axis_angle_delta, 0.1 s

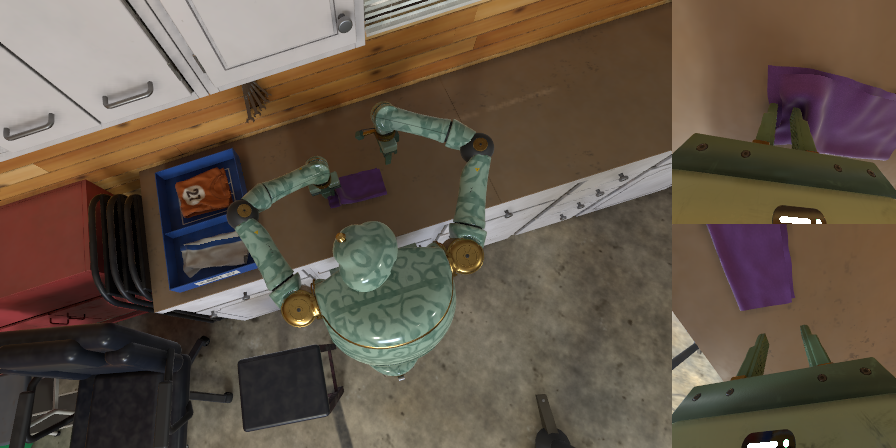R 532 -169 113, -9 0 -100, 100 0 -9, 46. L 500 68 14, 0 -6 -100, -1 -100 6, 19. Base. Camera -62 63 1246, 33 1 -94, -28 -95 -11

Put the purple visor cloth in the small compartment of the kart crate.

right position: 0.0 0.0 0.0
left position: -0.1 0.2 -0.2; rotation: -1.00 -0.06 0.00 2.0; gripper: 2.6
base: 0.0 0.0 0.0
